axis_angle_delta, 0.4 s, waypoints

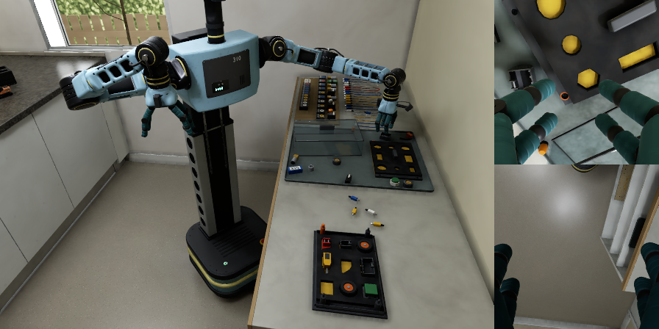R 329 -334 390, 0 0 -100, 57 82 0, 112, tips 19 -66 131, 19 66 131, -19 66 131, -19 -66 131. L 414 579 106, 0 0 -100, 32 -95 0, 38, tips 18 27 131, 19 -27 131, -19 -27 131, -19 26 131. Base. Camera 1210 -621 881, -69 43 -58, 56 83 -5

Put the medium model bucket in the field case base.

right position: 0.0 0.0 0.0; rotation: -0.84 -0.53 -0.11 0.1; index: 0.0 0.0 0.0; middle: 0.0 0.0 0.0; ring: 0.0 0.0 0.0
left position: -3.6 6.9 -1.8; rotation: 0.05 0.02 1.00 4.4; gripper: 3.8; index: 0.0 0.0 0.0; middle: 0.0 -0.1 0.0; ring: 0.0 0.1 0.0
base: 0.0 0.0 0.0
